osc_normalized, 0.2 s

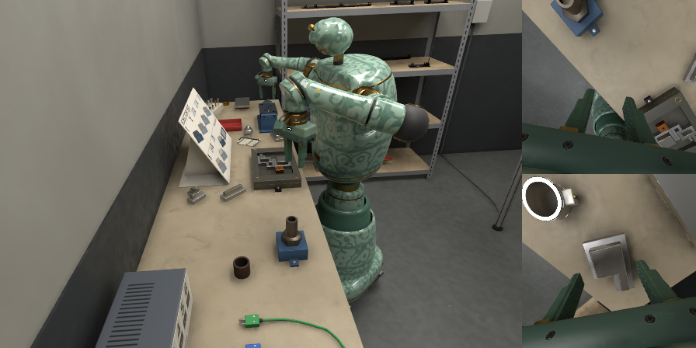R 175 -720 58, 0 0 -100, 74 -67 0, 72. L 398 385 210, 0 0 -100, 46 -89 0, 40. Base. Camera 693 1188 662, -20 -84 -50, -97 25 -4

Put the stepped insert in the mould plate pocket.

[-0.002, -0.011, -0.074, 0.000, 0.000, 0.000, -0.32, 0.000, 0.000, 0.000, 0.000, 0.000, 0.000, 0.27, 0.000, 0.000, 0.000]
